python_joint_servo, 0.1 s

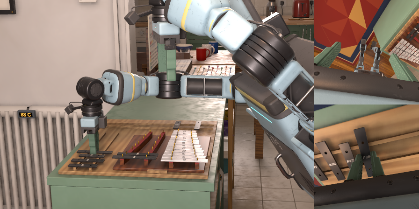R joints 120 35 -80 66 84 -98 48, 645 -292 32, -1 -1 -100, -31 -95 1, 19. L joints 165 25 -90 75 -54 115 -121, 471 146 366, 0 0 -100, 0 -100 0, 110. Torso joints 320. Base. Camera 679 1368 600, -14 -96 -25, -99 16 -3
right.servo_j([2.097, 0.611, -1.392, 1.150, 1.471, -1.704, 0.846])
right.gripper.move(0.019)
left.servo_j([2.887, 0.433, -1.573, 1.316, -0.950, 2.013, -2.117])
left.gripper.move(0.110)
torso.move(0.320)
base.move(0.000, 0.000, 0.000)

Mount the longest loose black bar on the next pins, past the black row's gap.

right.servo_j([2.108, 0.610, -1.388, 1.148, 1.474, -1.716, 0.846])
right.gripper.move(0.000)
left.servo_j([2.887, 0.434, -1.573, 1.317, -0.950, 2.013, -2.116])
